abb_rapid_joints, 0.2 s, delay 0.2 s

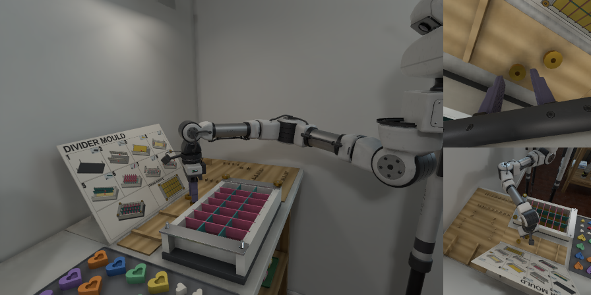R joints 36 95 -87 83 -85 93 6, 821 59 41, 0 0 -100, 66 -75 0, 42. Torso joints 579. Base. Camera 401 711 397, 42 -88 -24, -91 -42 -3
MoveAbsJ [35.9,95.5,-87.2,82.7,-84.9,93.4,6.1], vmax, fine, tool0;
g_MoveTo 41.5;
Set_torso [579.1];
Set_base [0.0,0.0,0.0];

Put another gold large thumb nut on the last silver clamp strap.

MoveAbsJ [36.1,93.9,-88.6,83.4,-86.2,91.8,6.3], vmax, fine, tool0;
g_MoveTo 40.6;
